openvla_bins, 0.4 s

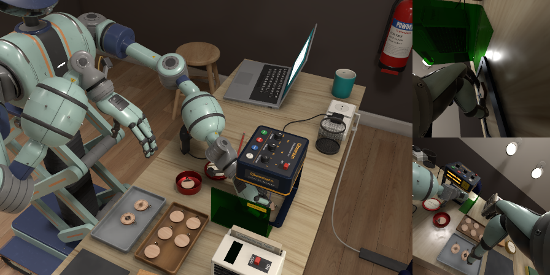R -181 8 958, -1 77 63, 89 29 -35, 96, tips 15 -12 123, 21 106 124, 4 106 125, -13 107 122. L 180 202 1107, 80 46 37, 1 -64 77, 16, tips 15 -22 107, 18 -63 108, 7 -44 65, -10 -42 58. Camera 862, 0 -77 -63

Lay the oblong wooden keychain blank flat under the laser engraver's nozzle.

128 128 128 128 128 128 255 128 128 128 128 128 128 128 128 128 128 128 128 125 123 127 128 128 128 53 127 131 128 128 126 128 128 128 128 128 128 128
